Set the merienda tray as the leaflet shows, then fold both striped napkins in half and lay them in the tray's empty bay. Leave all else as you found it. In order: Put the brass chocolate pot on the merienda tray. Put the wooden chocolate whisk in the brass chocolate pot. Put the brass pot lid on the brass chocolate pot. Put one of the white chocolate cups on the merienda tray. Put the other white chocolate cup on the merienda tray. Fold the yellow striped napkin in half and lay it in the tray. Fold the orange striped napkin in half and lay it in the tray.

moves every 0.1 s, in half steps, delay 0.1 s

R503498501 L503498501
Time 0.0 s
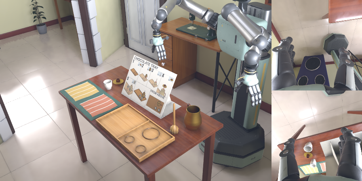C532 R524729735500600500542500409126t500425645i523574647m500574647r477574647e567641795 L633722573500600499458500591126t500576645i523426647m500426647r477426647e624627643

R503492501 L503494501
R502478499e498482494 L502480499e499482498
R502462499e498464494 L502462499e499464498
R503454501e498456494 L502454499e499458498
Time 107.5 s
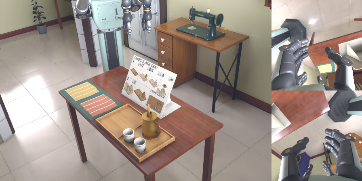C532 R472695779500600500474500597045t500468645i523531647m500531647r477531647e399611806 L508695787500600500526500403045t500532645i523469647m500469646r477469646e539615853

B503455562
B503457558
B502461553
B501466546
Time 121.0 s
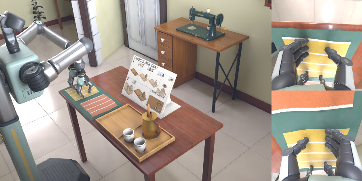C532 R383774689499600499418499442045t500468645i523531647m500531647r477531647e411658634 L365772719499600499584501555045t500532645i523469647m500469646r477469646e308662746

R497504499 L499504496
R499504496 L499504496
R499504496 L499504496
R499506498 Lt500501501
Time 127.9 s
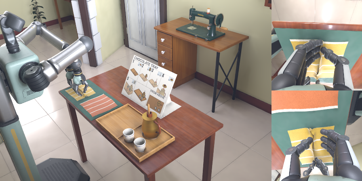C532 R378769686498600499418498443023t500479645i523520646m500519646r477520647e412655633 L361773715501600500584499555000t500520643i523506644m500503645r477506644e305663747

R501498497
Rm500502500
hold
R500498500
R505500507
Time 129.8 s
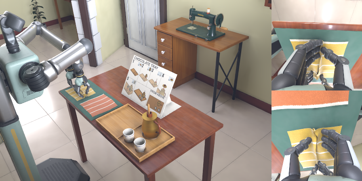C532 R380775689498600499418498443025t500477645i523521646m500520647r477520647e411659635 L361773715501600500584499555000t500520643i523506644m500503645r477506644e305663747

Rt500504500i500495500m500495500r500495500
Rt500504500i500495500m500495500r500495500
Rt500504500i500495500m500495500r500495500
Rt500504500i500495500m500495500r500495500
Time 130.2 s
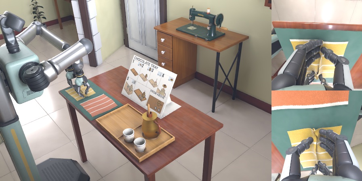C532 R380775689498600499418498443016t500481645i523516647m500515647r477515647e411659635 L361773715501600500584499555000t500520643i523506644m500503645r477506644e305663747

Rt500504500i500495500m500495500r500495500
Rt500504500i500495500m500495500r500495500
Rt500504500i500495500m500495500r500495500
Rt500504501i500495500m500495500r500495500
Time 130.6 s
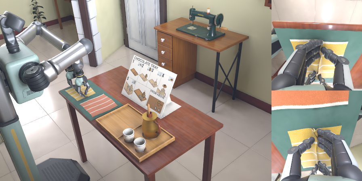C532 R380775689498600499418498443005t500486645i523509647m500509647r477509647e411659635 L361773715501600500584499555000t500520643i523506644m500503645r477506644e305663747

Rt500504501i500495500m500494500r500494500
Rt500505500i500495500m500494500r500494500
Rt500506500i500495500m500494500r500495500
Rt500506500i500496500m500495499
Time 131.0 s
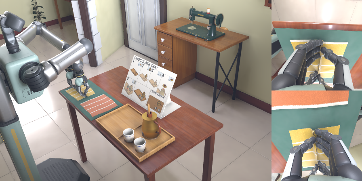C532 R380775689498600499418498443000t500489646i523504647m500505648r477503647e411659635 L361773715501600500584499555000t500520643i523506644m500503645r477506644e305663747

Rt500505499m500496498
Rt500508497i500497499m500493497r500496498
Rt500512494i500494498m500490496r500494497
Rt500516492i500493497m500488495r500492496
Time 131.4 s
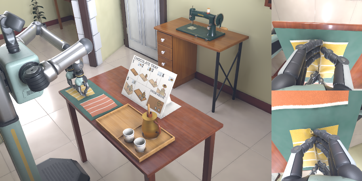C532 R380774689498600499418498443000t500491646i523500647m500505649r477501647e411659635 L361773715501600500584499555000t500520643i523506644m500503645r477506644e305663747

hold
Rt500512494i500497498
hold
hold
Rm500487494
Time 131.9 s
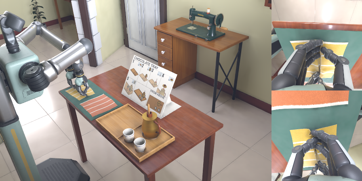C532 R380774689499600499418498443000t500496644i523494644m500507649r477495644e411659635 L361773715501600500584499555000t500520643i523506644m500503645r477506644e305663747

R499500496
hold
R499496498
R499488498
R501480497
R501478497
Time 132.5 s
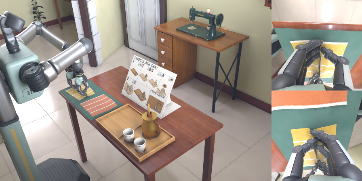C532 R380773689498600499418498443000t500496644i523493643m500508649r477494644e411658634 L361773715501600500584499555000t500520643i523506644m500503645r477506644e305663747

R499480498
R499488498
hold
R499498498
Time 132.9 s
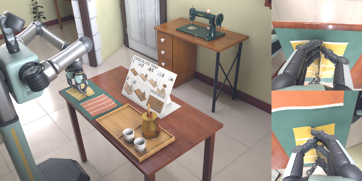C532 R380770689498600499418498443000t500497644i523493643m500508649r477493643e411656634 L361773715501600500584499555000t500520643i523506644m500503645r477506644e305663747

Rt500497501i500511503m500496497r500511503
hold
Rt500497501
Rt500501500i500502501m500495498r500503501
Rt500503500m500495498r500499500
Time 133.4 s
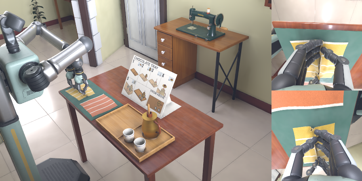C532 R380769689498600499418498443000t500494644i523503646m500508648r477503646e411656634 L361773715501600500584499555000t500520643i523506644m500503645r477506644e305663747

Rt500503499
Rt500501500r500499500
Rt500500499m500496498r500501500
Rr500501500
hold
Rt500501500m500495498r500499500
Rt500502500
R499494498
R498488501
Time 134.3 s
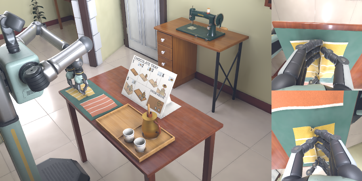C532 R380769689498600499418498443000t500494644i523503646m500508648r477503646e411656634 L361773715501600500584499555000t500520643i523506644m500503645r477506644e305663747

R499488503t500500499i500501500m500496498r500501500
R500492504503500501500t500499500m500497498r500502500
R498496507503500503500t500496500i500505500m500500498r500505500
R499498509503500503500t500495501m500501499r500506501
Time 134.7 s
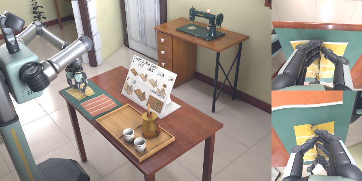C532 R379768690498600500418498443000t500494644i523503646m500508648r477503646e411655633 L361773715501600500584499555000t500520643i523506644m500503645r477506644e305663747

R497498510503500503500i500505500m500502499
R497498508t500497500r500503500
R497498508503500501500t500497500i500504500m500503500r500504500
R497498508505500502500t500497500
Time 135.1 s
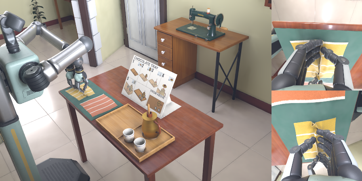C532 R379767692496600501418498443002t500489645i523508646m500509647r477508647e411655633 L361773715501600500584499555000t500520643i523506644m500503645r477506644e305663747

R497498510t500497500i500504500m500503500r500504500
R497498508503500501500t500494500i500506500m500505500r500506500
R498498505503500501500t500492500i500509500m500508500r500508500
Rt500490500i500510500m500510500r500510500
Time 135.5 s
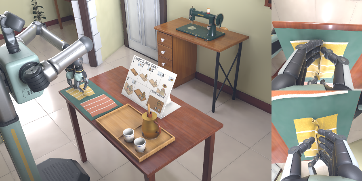C532 R378767694495600504418498443009t500486645i523513646m500513647r477513647e411656633 L361773715501600500584499555000t500520643i523506644m500503645r477506644e305663747

Rt500492500
hold
hold
R499508498e495500504
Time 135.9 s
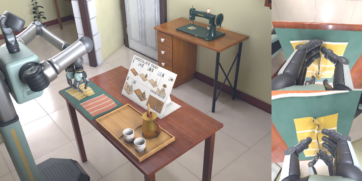C532 R378767695495600505418498443028t500476645i523522646m500522647r477522647e412656633 L361773715501600500584499555000t500520643i523506644m500503645r477506644e305663747

R499522498
R499528498
R499530498
R499520498
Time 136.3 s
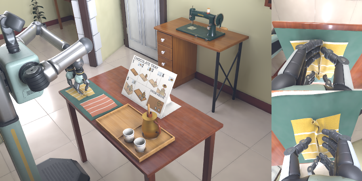C532 R378772695495600505418498443029t500476645i523523646m500523647r477523647e411658634 L361773715501600500584499555000t500520643i523506644m500503645r477506644e305663747

hold
R501500497
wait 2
R499500498
R499502498
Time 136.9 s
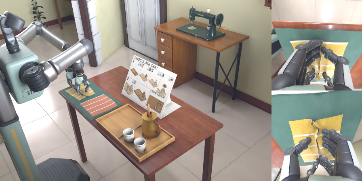C532 R378774695495600505418498443029t500476645i523523646m500523647r477523647e411660635 L361773715501600500584499555000t500520643i523506644m500503645r477506644e305663747

R499504498
R499504498
R499504498
R500504500
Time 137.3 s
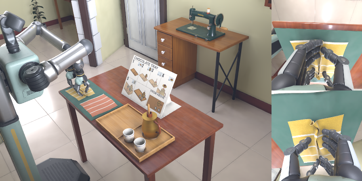C532 R378775695495600505418498443029t500476645i523522646m500523647r477523647e411661635 L361773715501600500584499555000t500520643i523506644m500503645r477506644e305663747

R500504500i500501501
hold
hold
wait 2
R499504498501500502500
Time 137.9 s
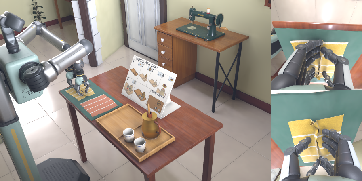C532 R378775695495600504418498443029t500476645i523523646m500523647r477523647e410661635 L361773715501600500584499555000t500520643i523506644m500503645r477506644e305663747

Rt500503500i500498501m500496500r500496500
R497504497t500504500i500496501m500494500r500495500
R494504496r500495500
R493504494t500505500i500496500m500494500r500495500
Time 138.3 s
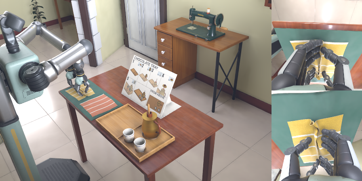C532 R378775694494600504418497443024t500477645i523521646m500519647r477519647e410661635 L361773715501600500584499555000t500520643i523506644m500503645r477506644e305663747

R494504496t500505500i500496500m500494500r500495500
R494504496t500505500i500496500m500494500r500495500
R493504494t500505500m500494500r500495500
R493504492t500506500i500496501m500494500r500495500
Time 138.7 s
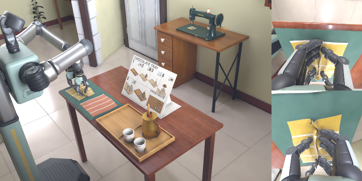C532 R377775694494600504418498443015t500480645i523517646m500512647r477514647e411661635 L361773715501600500584499555000t500520643i523506644m500503645r477506644e305663747

R493504492i500496501m500494500r500495500
R491504493t500507499i500495500m500494500r500495500
R493504492t500507499i500495500m500494500r500495500
R493504494t500507499i500495500m500494499r500494500
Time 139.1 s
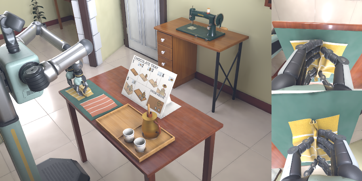C532 R376775693494600504418498443004t500484646i523512646m500506647r477508647e411661635 L361773715501600500584499555000t500520643i523506644m500503645r477506644e305663747

R493504494i500496500m500495499r500494499
Rt500506499i500495500r500494499
Rt500501499i500495500r500496500
R499506496i500495500
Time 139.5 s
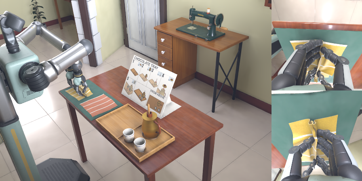C532 R375775693494600504418498443000t500486646i523508647m500504648r477501646e411661635 L361773715501600500584499555000t500520643i523506644m500503645r477506644e305663747

Ri500495500
Ri500495500
Ri500499500m500498499
Rt500507498i500497499m500495498r500497499
Rt500512495i500495497m500493496r500495497
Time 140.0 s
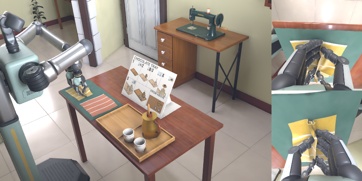C532 R374775692494600504418497443000t500485645i523506647m500503647r477500647e411661635 L361773715501600500584499555000t500520643i523506644m500503645r477506644e305663747

R502504499t500515494i500493497m500491496r500494497
Rt500514494
Ri500497499
hold
